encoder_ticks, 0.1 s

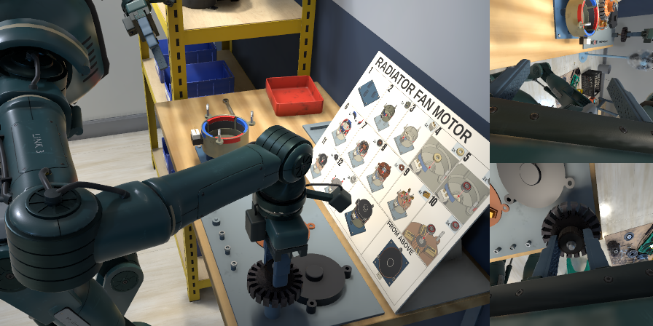R joints 75 88 -82 115 -93 84 -152, 354 -420 108, 0 1 -100, -2 -100 -1, 33. L joints 128 113 -131 134 -59 64 -172, 289 247 178, 19 -79 -59, -24 -62 75, 110. Torso joints 428. Base. Camera 139 -965 711, 24 78 -57, 96 -29 1
2906,3052,1114,3354,993,3005,314,33,3499,3338,559,3574,1375,2773,91,110,428,0,0,2048

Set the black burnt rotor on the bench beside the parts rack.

2904,3054,1113,3358,986,3002,316,17,3499,3338,559,3574,1374,2773,91,110,428,0,0,2048
